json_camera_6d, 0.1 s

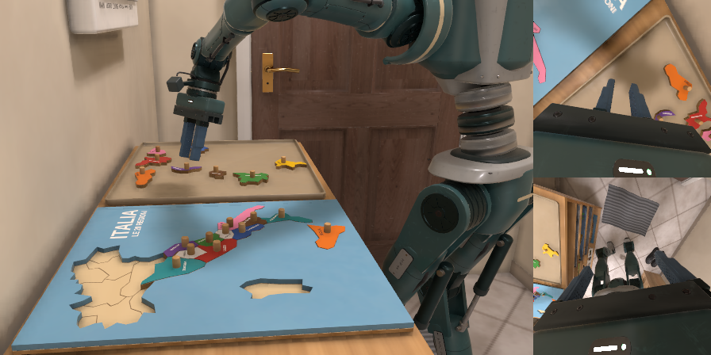R 370 -413 1364, 0 95 32, 81 -19 55, 110. L -162 -51 1029, -21 97 11, -69 -23 69, 27. Base. Camera 375, 0 -95 -32
{"right": {"position": [0.370, -0.413, 1.364], "rotation": [-0.585, -0.259, 0.768, 0.811, -0.186, 0.555], "gripper": 0.110}, "left": {"position": [-0.162, -0.051, 1.029], "rotation": [-0.693, -0.068, -0.718, -0.690, -0.227, 0.687], "gripper": 0.027}, "base": [0.000, 0.000, 0.000]}

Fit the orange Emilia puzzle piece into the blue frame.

{"right": {"position": [0.370, -0.413, 1.364], "rotation": [-0.585, -0.259, 0.769, 0.811, -0.187, 0.555], "gripper": 0.110}, "left": {"position": [-0.198, -0.057, 1.056], "rotation": [-0.768, -0.157, -0.621, -0.576, -0.258, 0.776], "gripper": 0.027}, "base": [0.000, 0.000, 0.000]}
